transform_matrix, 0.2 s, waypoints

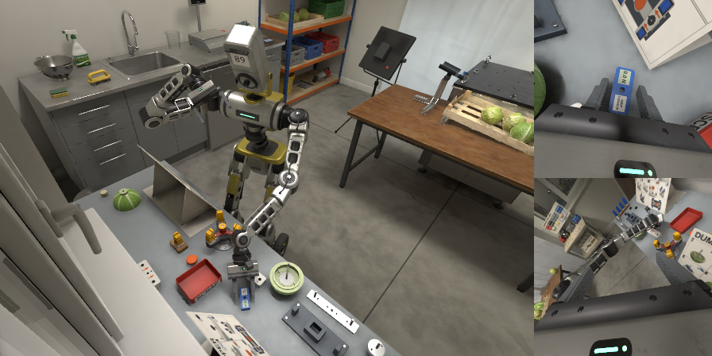R 285 -49 484, 38 78 -50, 67 -60 -43, 110. L 688 291 26, 54 36 -76, 56 -83 0, 50. Base. Camera 1145 547 1041, -70 -29 -65, -42 91 4
right matrix: 0.637 0.671 0.379 0.285 0.170 -0.602 0.780 -0.049 0.752 -0.433 -0.497 0.484; gripper: 0.110
left matrix: 0.626 0.559 0.544 0.688 0.424 -0.829 0.364 0.291 0.655 0.003 -0.756 0.026; gripper: 0.050
base: 0.000 0.000 0.000

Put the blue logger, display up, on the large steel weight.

right matrix: 0.636 0.672 0.379 0.285 0.170 -0.601 0.781 -0.049 0.752 -0.432 -0.497 0.484
left matrix: 0.626 0.559 0.544 0.688 0.424 -0.829 0.363 0.291 0.654 0.003 -0.756 0.021; gripper: 0.010
base: 0.000 0.000 0.001
